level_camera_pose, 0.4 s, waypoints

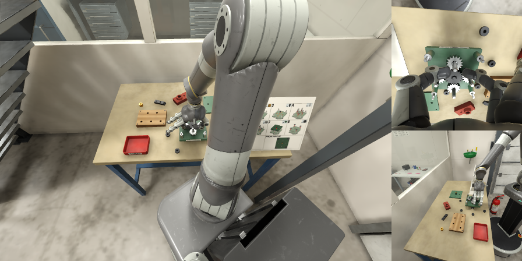R -18 677 489, -6 100 0, -100 -6 -4, 22, tips 0 -24 158, 30 124 157, 0 21 160, -30 125 157. Base. Head -36 55. Camera 795, 0 82 57, 100 0 0
R496669372494600500400494496022t500500500i500500500m500500500r500500500 B500500500 E500500

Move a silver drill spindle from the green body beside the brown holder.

R496675372494600500400494496011t500506500m500494500r500501500
